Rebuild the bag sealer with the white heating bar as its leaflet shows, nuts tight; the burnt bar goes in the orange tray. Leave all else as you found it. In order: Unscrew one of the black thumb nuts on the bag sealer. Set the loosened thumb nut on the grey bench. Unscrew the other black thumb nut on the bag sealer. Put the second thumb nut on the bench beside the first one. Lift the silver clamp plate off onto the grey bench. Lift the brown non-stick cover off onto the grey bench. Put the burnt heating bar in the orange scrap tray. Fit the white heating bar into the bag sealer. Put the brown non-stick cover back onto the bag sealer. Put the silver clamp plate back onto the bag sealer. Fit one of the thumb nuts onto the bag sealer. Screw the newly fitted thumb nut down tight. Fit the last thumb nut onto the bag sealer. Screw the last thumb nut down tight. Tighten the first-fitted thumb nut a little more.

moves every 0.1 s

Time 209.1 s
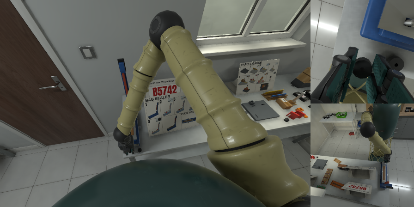C550 R456694318500600500598500519025e507534357 E492549

R506457510e524461493
R507459528e536465497
R506466539e540474500
R504478539e534488503
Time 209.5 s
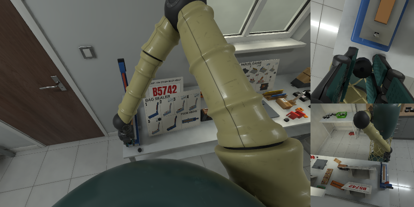C549 R458676328500600500598500519025e520519355 E492549

R501491532
R499506520500501500500
R499516509
R500517502
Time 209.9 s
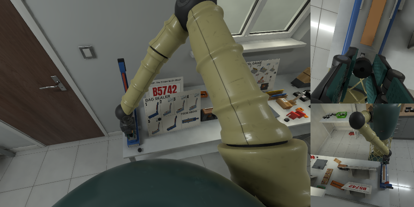C550 R459677337500600499598500518025e525521357 E492549

R499514500e493511503
R500508500
hold
hold
